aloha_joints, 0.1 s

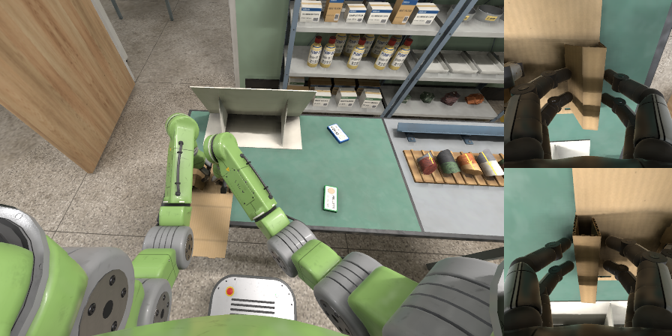R joints -40 18 15 74 130 125 84, 487 112 881, 17 0 -99, -2 100 0, 43, tips 18 -29 147, 18 31 146, -18 29 147, -18 -29 147. L joints 4 -3 38 77 55 -146 -37, 492 242 892, -1 6 -100, 0 100 6, 39, tips 18 26 146, 18 -29 147, -18 -29 147, -18 26 146. Torso joints 762. Base. Head 4 58. Camera 100 5 1594, 53 4 -85, 7 -100 0
[0.071, -0.056, 0.667, 1.340, 0.955, -2.547, -0.640, 0.31, 0.018, 0.026, 0.146, 0.018, -0.029, 0.147, -0.018, -0.029, 0.147, -0.018, 0.026, 0.146, -0.705, 0.322, 0.265, 1.300, 2.263, 2.185, 1.461, 0.34, 0.018, -0.029, 0.147, 0.018, 0.031, 0.146, -0.018, 0.029, 0.147, -0.018, -0.029, 0.147, 0.762, 0.000, 0.000, 0.000, 0.071, 1.014]

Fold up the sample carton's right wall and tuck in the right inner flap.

[0.093, -0.047, 0.661, 1.327, 0.970, -2.543, -0.659, 0.31, 0.018, 0.027, 0.146, 0.018, -0.028, 0.147, -0.018, -0.028, 0.146, -0.018, 0.027, 0.146, -0.712, 0.327, 0.251, 1.287, 2.260, 2.166, 1.478, 0.40, 0.018, -0.029, 0.146, 0.018, 0.038, 0.149, -0.018, 0.029, 0.147, -0.018, -0.029, 0.146, 0.761, 0.000, 0.000, 0.000, 0.071, 1.013]
